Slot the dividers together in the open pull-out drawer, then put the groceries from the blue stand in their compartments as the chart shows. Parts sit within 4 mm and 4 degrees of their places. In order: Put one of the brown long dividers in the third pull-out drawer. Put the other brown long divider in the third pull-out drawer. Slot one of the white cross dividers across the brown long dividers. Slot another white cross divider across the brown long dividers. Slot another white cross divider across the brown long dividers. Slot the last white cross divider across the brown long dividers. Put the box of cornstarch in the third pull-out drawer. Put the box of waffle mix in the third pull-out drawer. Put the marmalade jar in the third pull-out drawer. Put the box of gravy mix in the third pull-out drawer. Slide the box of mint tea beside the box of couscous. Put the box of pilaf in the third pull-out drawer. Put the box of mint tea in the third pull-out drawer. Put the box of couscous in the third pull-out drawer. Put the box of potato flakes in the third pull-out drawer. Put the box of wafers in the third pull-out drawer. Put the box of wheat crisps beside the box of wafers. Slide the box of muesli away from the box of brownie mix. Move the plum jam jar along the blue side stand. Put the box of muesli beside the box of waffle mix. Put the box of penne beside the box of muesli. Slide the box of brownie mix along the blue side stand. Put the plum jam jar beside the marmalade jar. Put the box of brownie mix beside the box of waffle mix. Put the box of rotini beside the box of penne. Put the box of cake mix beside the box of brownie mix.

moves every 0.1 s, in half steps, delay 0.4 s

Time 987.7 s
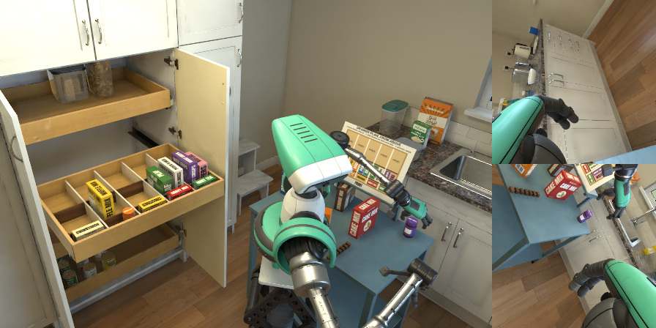C530 R647754479519598494531500595062t515509624i523585626m506585626r490540566l479539559e569733412 L690763591524587543413500548073t515497624i524409626m507409626r490460566l479461560e609704650

L547546596500488500500
L547544594500488498500
L548544592500488498500
L548544592502488498500e522506486
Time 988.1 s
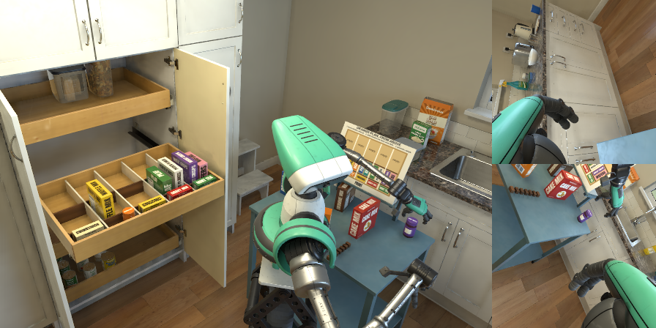C530 R647754479519598494531500595062t515509624i523585626m506585626r490540566l479539559e569734412 L700772609520587545409500541073t515497624i524409626m507409626r490460566l479461560e606707652

L547544594502488498500e530506481
L547544594500488498500e533510478
L547546594500488500500
L548544590500488498500
